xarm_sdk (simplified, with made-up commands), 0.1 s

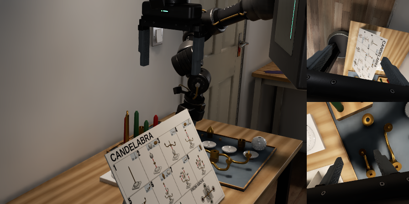R 374 -283 926, 21 -11 -97, -55 -83 -2, 70. L 420 295 1307, 0 0 -100, 87 -50 0, 110. Camera 399 1167 1507, 5 -95 -31, -100 -7 3
right.set_servo_cartesian([373.9, -283.1, 925.6, -178.7, -13.4, -33.8])
right.set_gripper_position(538)
left.set_servo_cartesian([419.6, 295.1, 1307.4, -179.7, -0.1, 60.2])
left.set_gripper_position(850)

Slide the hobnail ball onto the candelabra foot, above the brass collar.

right.set_servo_cartesian([324.5, -312.9, 932.7, -179.5, -5.9, -60.2])
left.set_servo_cartesian([419.2, 294.5, 1307.6, -179.7, -0.1, 60.2])
